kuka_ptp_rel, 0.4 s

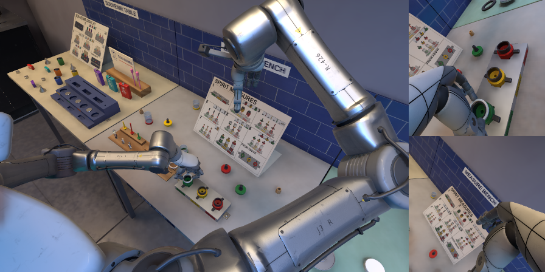R joints 77 63 -36 105 -109 99 -129, 600 -207 500, 0 0 -100, 100 0 0, 104, tips 9 -10 133, 25 112 135, 7 113 135, -11 113 131. L joints 42 22 -62 100 38 -68 16, 565 -45 59, -4 12 -99, -51 85 12, 21, tips 15 -24 122, 18 -75 124, 7 -47 72, -11 -45 64. Torso joints 869. Base. Camera 56 -300 892, 66 24 -72, 35 -94 1

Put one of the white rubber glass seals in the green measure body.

R: PTP_REL {A1 0.00, A2 0.02, A3 0.02, A4 0.05, A5 0.02, A6 0.02, A7 0.03}
L: PTP_REL {A1 0.50, A2 0.24, A3 2.66, A4 -2.67, A5 9.47, A6 1.64, A7 -3.17}
L: GRIP(6.4)
L: SET_thumb({thumb_x 0.0, thumb_y -0.2, thumb_z 0.0})
L: SET_index({index_x -0.5, index_y 1.2, index_z -0.1})
L: SET_ring({ring_x 0.0, ring_y 0.1, ring_z -0.9})
